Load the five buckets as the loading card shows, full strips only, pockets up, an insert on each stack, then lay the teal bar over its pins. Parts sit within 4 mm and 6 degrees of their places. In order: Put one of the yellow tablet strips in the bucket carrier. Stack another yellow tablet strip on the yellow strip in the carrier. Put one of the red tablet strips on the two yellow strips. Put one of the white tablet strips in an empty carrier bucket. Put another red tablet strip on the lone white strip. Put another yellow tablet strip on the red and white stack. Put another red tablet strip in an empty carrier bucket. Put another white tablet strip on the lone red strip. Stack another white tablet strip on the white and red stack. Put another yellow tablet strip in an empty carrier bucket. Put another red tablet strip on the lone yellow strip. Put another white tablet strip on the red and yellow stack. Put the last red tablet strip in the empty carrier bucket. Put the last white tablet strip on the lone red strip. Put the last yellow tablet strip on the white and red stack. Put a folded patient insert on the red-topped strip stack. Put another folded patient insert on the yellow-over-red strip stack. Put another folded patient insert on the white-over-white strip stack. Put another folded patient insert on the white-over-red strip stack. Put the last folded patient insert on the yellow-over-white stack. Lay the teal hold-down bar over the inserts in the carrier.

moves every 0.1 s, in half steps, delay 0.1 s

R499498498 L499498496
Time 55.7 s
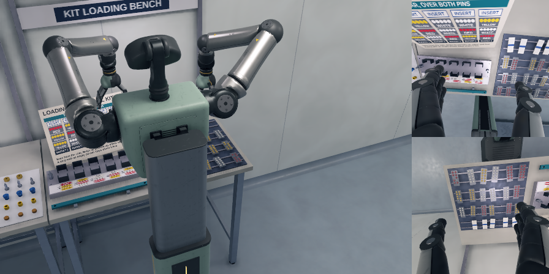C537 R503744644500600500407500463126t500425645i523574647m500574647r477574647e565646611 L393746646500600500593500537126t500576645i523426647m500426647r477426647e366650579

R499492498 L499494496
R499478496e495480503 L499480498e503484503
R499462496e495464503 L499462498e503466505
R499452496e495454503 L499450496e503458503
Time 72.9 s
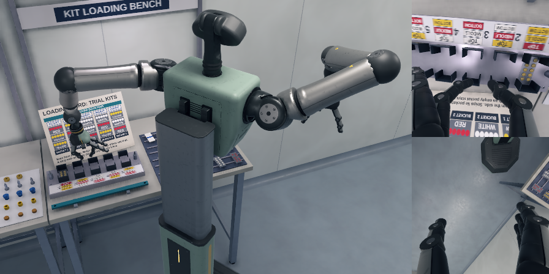C537 R623728576500600500417500556126t500425645i523574647m500574647r477574647e631629507 L364801613507600503408508462026t500523645i523399631m500479646r477397629e376671568

L595500546500498500500
L592498548499500502500
L592498548499500502500
L596498549499498502500e495522546
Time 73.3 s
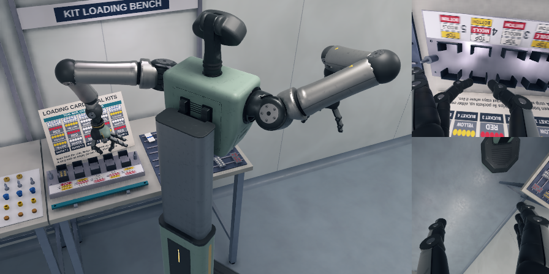C537 R623728576500600500417500556126t500425645i523574647m500574647r477574647e631629507 L385801624506600502408506462026t500523645i523399631m500479646r477397629e374671577

L596500549e496528555
L596500549499500502500e497530566
L592498548e502528571
L592500548499498502500e506526585
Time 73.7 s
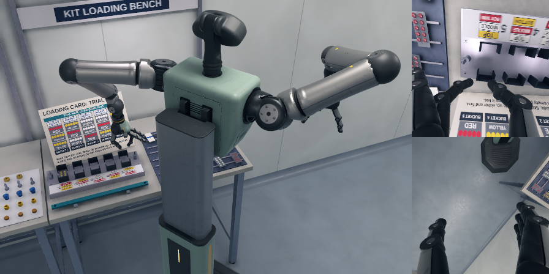C537 R623728576500600500417500556126t500425645i523574647m500574647r477574647e631629507 L406802635504600502408505461026t500523645i523399631m500479646r477397629e374678590

L592502548e517522601
L590504547499500502500e527504622
L590508547499500502500e544498636
L593512544e557504633
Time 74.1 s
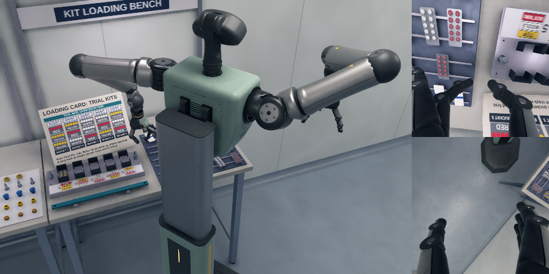C537 R623728576500600500417500556126t500425645i523574647m500574647r477574647e631629507 L427803645503600501408503460026t500523645i523399631m500479646r477397629e381680617

L595512544499498502500
L598514541
L593512544
L592510543499500502500
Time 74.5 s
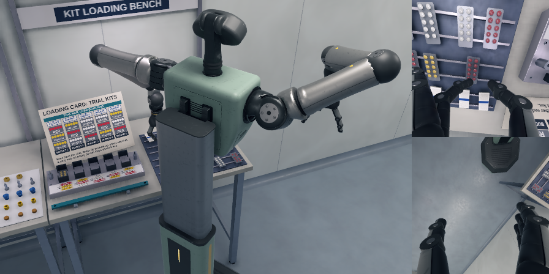C537 R623728577500600500417500556126t500425645i523574647m500574647r477574647e631629507 L448806655501600500409501459026t500523645i523399631m500479646r477397629e396684640

L591510545
L587512544499498502500e587516573
L580516540
L556518529
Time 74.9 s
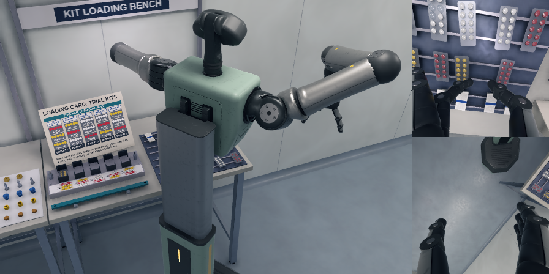C537 R623728576500600500417500556126t500425645i523574647m500574647r477574647e631630506 L468809665500600500409500458026t500523645i523399631m500479646r477397629e415688655

L533520514
L513512504
L502504501
hold
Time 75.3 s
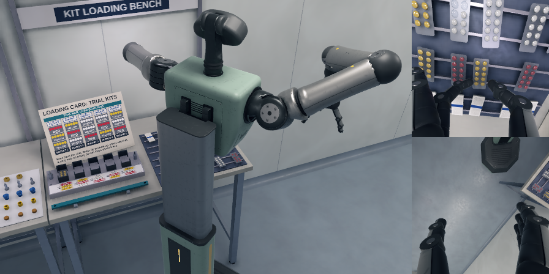C537 R623728576500600500417500556126t500425645i523574647m500574647r477574647e631630506 L475813668500600499409499458026t500523645i523399631m500479646r477397629e420690658

hold
hold
hold
L500514500
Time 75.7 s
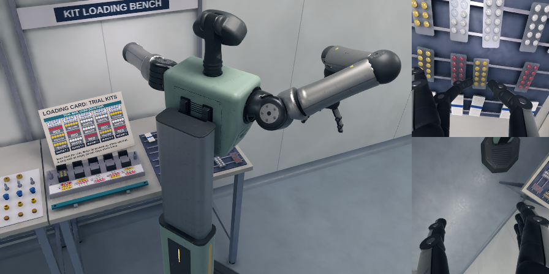C537 R623728576500600500417500556126t500425645i523574647m500574647r477574647e631630506 L475813669500600500409500458026t500523645i523399631m500479646r477397629e420690658

L499530502
L499530502
L499522502
L498512499
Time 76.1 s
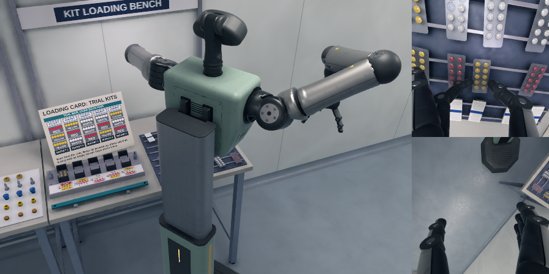C537 R623728576500600500417500556126t500425645i523574647m500574647r477574647e631630506 L475818669500600500409500458026t500523645i523399631m500479646r477397629e423694659

L499504498
hold
Lt500499500i500498498m500501500
Lt500495500m500504500
hold
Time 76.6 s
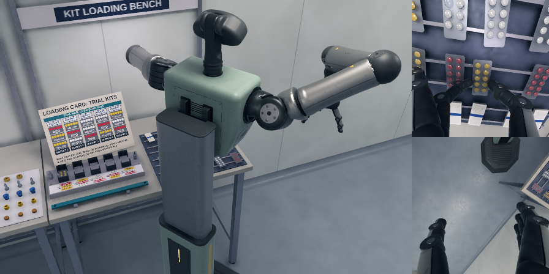C537 R623728576500600500417500556126t500425645i523574647m500574647r477574647e631630506 L475820669500600500409500458026t500522645i523400631m500479646r477397629e423694659

Lt500495500m500504500
Lt500495500m500504500
Lt500495500m500504500
Lt500495500m500504500
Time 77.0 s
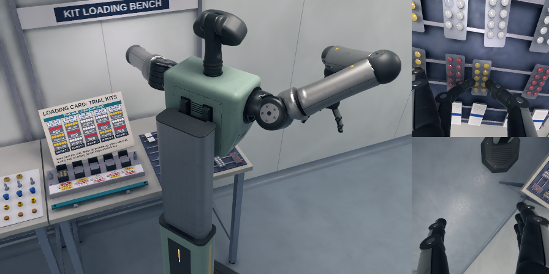C537 R623728576500600500417500556126t500425645i523574647m500574647r477574647e631630506 L475820670500600500409500458016t500517645i523400632m500484646r477397629e423694659

Lt500495500m500505500
Lt500495500m500499500
Lt500498499m500504498r500501501
Lt500493497i500499499m500512495r500503503
L499496498t500489494i500503502m500520491r500506505
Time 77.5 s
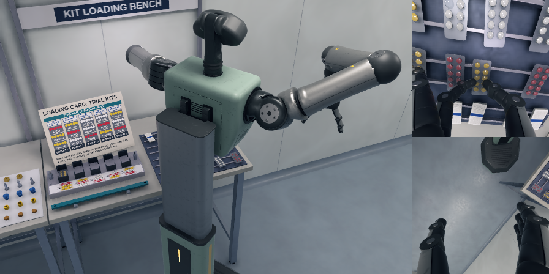C537 R623728576500600500417500556126t500425645i523574647m500574647r477574647e631630506 L475819669500600500409500458011t500513645i523400632m500485647r477398629e423694659

L499478498t500487494i500506505m500522490r500506505
L495456494i500506505r500506505
L472444481i500504503r500506505
L445442467i500504502r500507505
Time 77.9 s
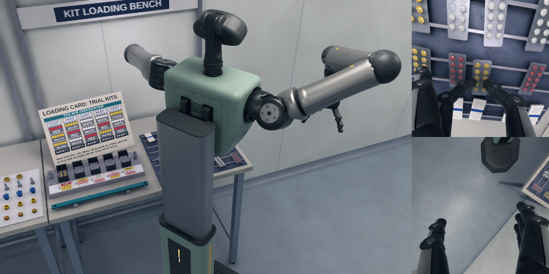C537 R623728577500600500417500556126t500425645i523574647m500574647r477574647e631630506 L474813669500600500409500458011t500513645i523407637m500485647r477404635e417690657

L421456458500502500500i500503502r500507505
L409476455i500502502r500507504
L402486451i500505503r500507504
L408488450501502498500i500502501r500506503
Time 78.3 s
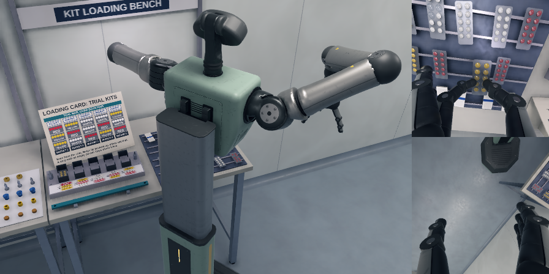C537 R623728576500600500417500556126t500425645i523574647m500574647r477574647e631630506 L456805660500600500409500459011t500513645i523410639m500485647r477413640e398685642

L409486448r500506503
L409488447
Re501500504 L409490448501500498500i500494497r500505502e445478403
L410492451e454478401
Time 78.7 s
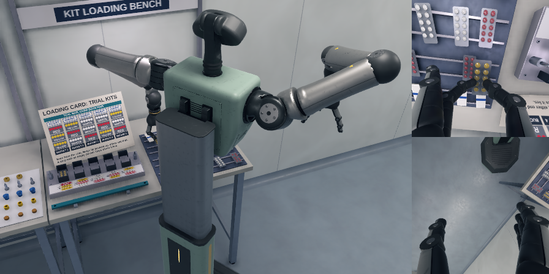C537 R623728576500600500417500556126t500425645i523574647m500574647r477574647e631630506 L435803649501600500408501460011t500513645i523417644m500485647r477419644e383679622

L408492450e463474406
L408492450500502500500i500499499r500501501e472472411
L408494452501502498500i500502501
L406496452i500504502
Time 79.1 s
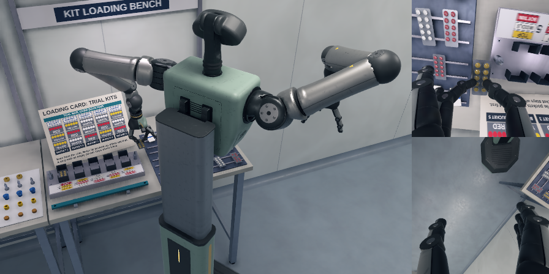C537 R623728576500600500417500556126t500425645i523574647m500574647r477574647e631629507 L414801639502600501408502461011t500513645i523412641m500485647r477422645e376672601

L404498449
L408498450501502498500i500504502e496474436
L405498447e499482439
L404500445i500504502
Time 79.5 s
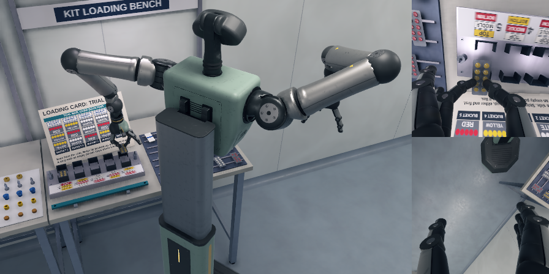C537 R623728576500600500417500556126t500425645i523574647m500574647r477574647e631630507 L393801629504600501408504461011t500513645i523417643m500485647r477422645e375666587

L403498447502500501500
L405498445
L407498446501502498500e502494471
L408498450i500502501e502498473
